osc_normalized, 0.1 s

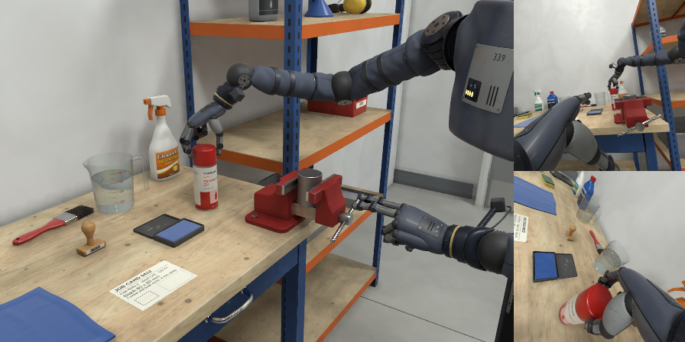R 637 -408 1061, 0 0 -100, 100 0 0, 58, tips 15 10 125, 24 82 125, 6 82 125, -11 42 56, -22 42 51. L 290 3 1006, 23 -77 -59, -73 27 -63, 96, tips 15 12 123, 21 -138 103, 4 -134 118, -9 -33 67, -20 -34 63. Camera 692 804 1458, -15 -92 -35, -99 17 -1

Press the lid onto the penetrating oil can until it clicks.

[0.000, 0.000, 0.000, 0.000, 0.000, 0.000, 0.11, 0.000, 0.000, 0.000, 0.000, 0.000, 0.000, 0.000, 0.000, 0.000, 0.000, 0.000, 0.000, 0.000, 0.000, 0.000, 0.000, 0.000, 0.000, 0.000, 0.000, 0.000, -1.00, 0.000, 0.000, 0.000, 0.000, 0.000, 0.000, 0.000, 0.000, 0.000, 0.000, 0.000, 0.000, 0.000, 0.000, 0.000]
